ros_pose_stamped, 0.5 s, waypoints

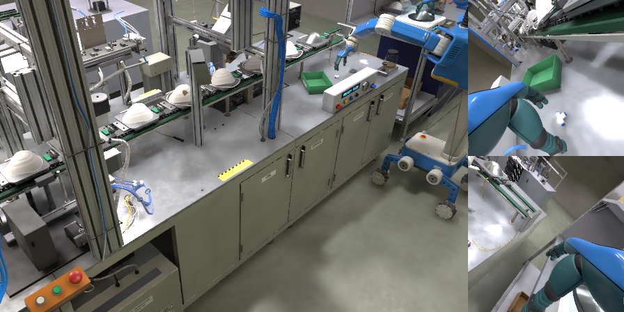R 420 -296 323, 0 0 -100, 100 0 0, 96, tips 15 -12 123, 21 106 124, 4 106 125. L 640 320 75, 0 0 -100, 0 -100 0, 77, tips 15 0 124, 21 -92 126, 4 -92 125. Base. Camera -740 2667 1281, 57 -56 -59, -70 -71 0
right_pose: {position: {x: 0.4205, y: -0.2963, z: 0.3228}, orientation: {x: -0.707, y: -0.707, z: 0.001, w: 0.001}}
right_gripper: {position: 0.0960}
right_thumb: {thumb_x: 0.0150, thumb_y: -0.0120, thumb_z: 0.1231}
right_index: {index_x: 0.0212, index_y: 0.1056, index_z: 0.1242}
right_middle: {middle_x: 0.0041, middle_y: 0.1062, middle_z: 0.1253}
left_pose: {position: {x: 0.6396, y: 0.3199, z: 0.0752}, orientation: {x: 1.000, y: 0.001, z: 0.000, w: 0.000}}
left_gripper: {position: 0.0770}
left_thumb: {thumb_x: 0.0149, thumb_y: -0.0003, thumb_z: 0.1244}
left_index: {index_x: 0.0214, index_y: -0.0922, index_z: 0.1258}
left_middle: {middle_x: 0.0041, middle_y: -0.0924, middle_z: 0.1253}
base: {forward: 0.0000, left: 0.0000, turn_left: 0.000}

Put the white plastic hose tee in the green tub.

right_pose: {position: {x: 0.4205, y: -0.2960, z: 0.3229}, orientation: {x: -0.707, y: -0.707, z: 0.001, w: 0.000}}
right_thumb: {thumb_x: 0.0150, thumb_y: -0.0119, thumb_z: 0.1231}
left_pose: {position: {x: 0.6402, y: 0.3402, z: 0.0452}, orientation: {x: 1.000, y: -0.001, z: 0.000, w: 0.000}}
left_gripper: {position: 0.0642}
left_thumb: {thumb_x: 0.0150, thumb_y: -0.0077, thumb_z: 0.1244}
left_index: {index_x: 0.0213, index_y: -0.0874, index_z: 0.1258}
left_middle: {middle_x: 0.0041, middle_y: -0.0853, middle_z: 0.1253}
base: {forward: 0.0004, left: 0.0001, turn_left: 0.001}
